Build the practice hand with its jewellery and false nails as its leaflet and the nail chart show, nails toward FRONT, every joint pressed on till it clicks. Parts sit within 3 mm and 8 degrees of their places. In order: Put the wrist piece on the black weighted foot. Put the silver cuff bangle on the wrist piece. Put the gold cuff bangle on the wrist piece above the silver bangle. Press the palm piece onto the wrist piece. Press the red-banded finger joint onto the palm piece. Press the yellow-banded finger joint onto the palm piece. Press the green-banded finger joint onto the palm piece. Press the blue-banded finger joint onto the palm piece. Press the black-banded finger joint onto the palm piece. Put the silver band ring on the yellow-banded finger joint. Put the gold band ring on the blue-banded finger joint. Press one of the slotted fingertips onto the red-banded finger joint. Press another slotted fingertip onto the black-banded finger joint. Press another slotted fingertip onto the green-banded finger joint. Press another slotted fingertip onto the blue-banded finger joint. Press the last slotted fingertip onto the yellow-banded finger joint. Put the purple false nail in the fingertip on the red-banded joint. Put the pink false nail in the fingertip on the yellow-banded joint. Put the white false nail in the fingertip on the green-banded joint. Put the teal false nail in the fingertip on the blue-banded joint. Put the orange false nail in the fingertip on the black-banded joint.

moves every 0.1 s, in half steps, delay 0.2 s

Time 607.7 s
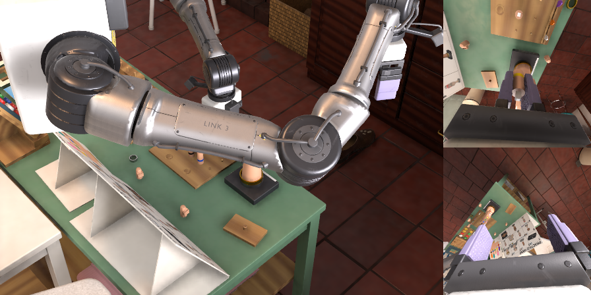C544 R569693505500600500514500401094e528680442 L496779569500600499573500568017e463710641

L593464447
L585482449
L572492455
L545510471
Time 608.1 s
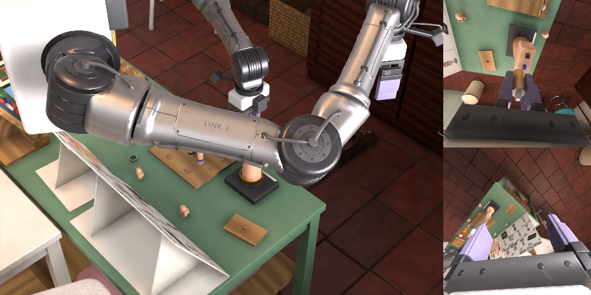C544 R569693505500600500514500401094e528680442 L515770558500600499573501568017e478708630

L519522490
L502520500
hold
hold
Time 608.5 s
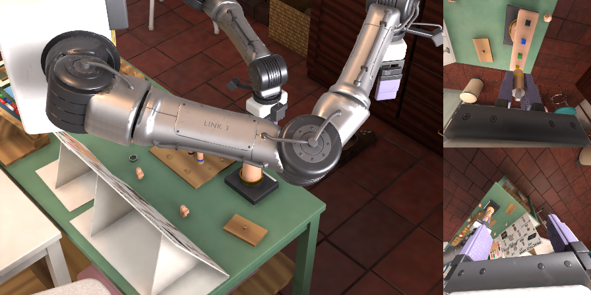C544 R569693505500600500514500401094e528680442 L521773555500600500573501568017e481710625

hold
L496504500
L496508498
L498510498
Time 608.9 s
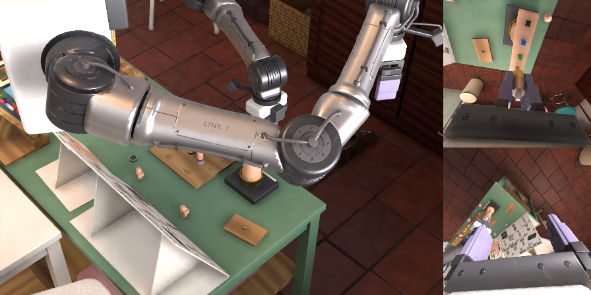C544 R569693505500600500514500401094e528680442 L521774554500600499573500568017e481710625

L500510498
L498510500
L498508500
L498506500
